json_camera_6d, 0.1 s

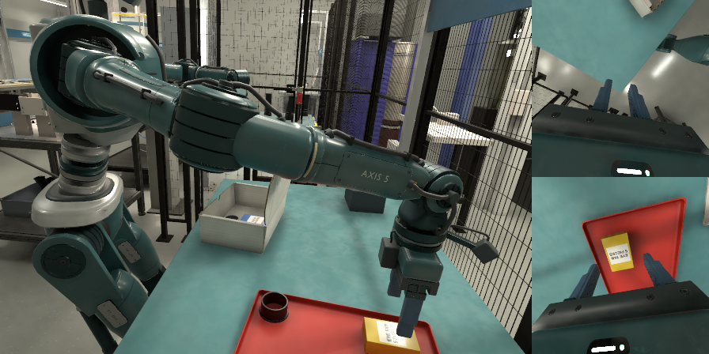R 213 208 506, -6 94 34, -20 32 -92, 78. L -100 -126 1114, -4 94 34, -96 5 -26, 30. Base. Camera 442, 5 -94 -34
{"right": {"position": [0.213, 0.208, 0.506], "rotation": [0.977, 0.123, -0.173, -0.204, 0.324, -0.924], "gripper": 0.078}, "left": {"position": [-0.100, -0.126, 1.114], "rotation": [0.266, 0.340, -0.902, -0.963, 0.051, -0.265], "gripper": 0.030}, "base": [0.000, 0.000, 0.000]}

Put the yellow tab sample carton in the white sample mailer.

{"right": {"position": [0.216, 0.209, 0.504], "rotation": [0.977, 0.117, -0.176, -0.205, 0.321, -0.925], "gripper": 0.078}, "left": {"position": [-0.100, -0.126, 1.114], "rotation": [0.266, 0.340, -0.902, -0.963, 0.051, -0.265], "gripper": 0.030}, "base": [0.000, 0.000, 0.000]}
